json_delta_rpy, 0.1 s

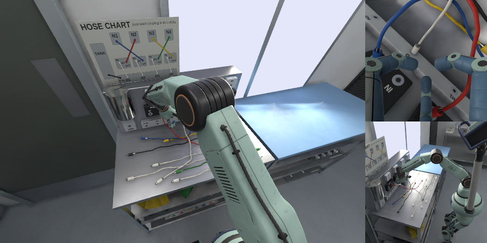R 630 78 130, 25 -41 -88, -2 90 -43, 29, tips 0 -22 132, 19 11 132, -20 11 133. Base. Head -15 45. Camera 50 189 696, 68 -18 -71, -26 -97 0

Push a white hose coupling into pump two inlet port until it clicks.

{"arm": {"position": {"x": 4.6, "y": -9.6, "z": -16.6}, "rotation": {"roll": -0.8, "pitch": 0.0, "yaw": 0.0}}}
